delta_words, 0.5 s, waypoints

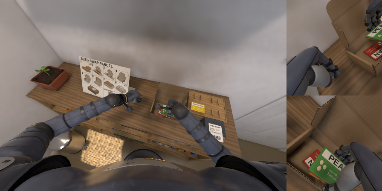R 176 631 302, 0 100 -3, 20 3 98, 68, tips 15 5 124, 21 87 125, 4 87 126, -12 87 121, -27 83 109. L -29 610 360, 29 95 8, -60 25 -76, 0, tips 12 -50 121, 21 -47 124, 5 -53 125, -13 -50 121, -28 -53 109. Base. Head 0 56. Camera 1547, 0 83 56, 100 0 0

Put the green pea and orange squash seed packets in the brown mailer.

R left 6 down 40 away 30 tipaway 1 cw 3 tipright 1 close 15t499513500i500493500m500496500r500497500 Lt508471481i498518489m500512493r500500500l500499500 B500500500
